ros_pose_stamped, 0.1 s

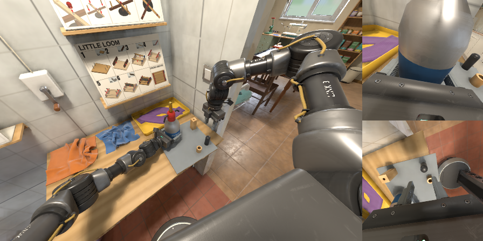R 488 -344 187, 0 0 -100, -99 -17 0, 46. L 615 -175 65, 46 -87 -17, -89 -46 0, 92. Base. Head -22 45. Camera 126 -30 669, 66 -26 -70, -37 -93 0
right_pose: {position: {x: 0.4876, y: -0.3445, z: 0.1871}, orientation: {x: 0.765, y: -0.644, z: -0.002, w: 0.001}}
right_gripper: {position: 0.0456}
left_pose: {position: {x: 0.6152, y: -0.1746, z: 0.0646}, orientation: {x: 0.654, y: -0.396, z: 0.551, w: 0.335}}
left_gripper: {position: 0.0917}
base: {forward: 0.0000, left: 0.0000, turn_left: 0.000}
head: {pan: -0.379, tilt: 0.781}

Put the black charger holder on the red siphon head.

right_pose: {position: {x: 0.4844, y: -0.3476, z: 0.1499}, orientation: {x: 0.765, y: -0.644, z: -0.001, w: 0.001}}
left_pose: {position: {x: 0.6162, y: -0.1745, z: 0.0635}, orientation: {x: 0.655, y: -0.396, z: 0.551, w: 0.333}}
left_gripper: {position: 0.0800}
head: {pan: -0.381, tilt: 0.780}
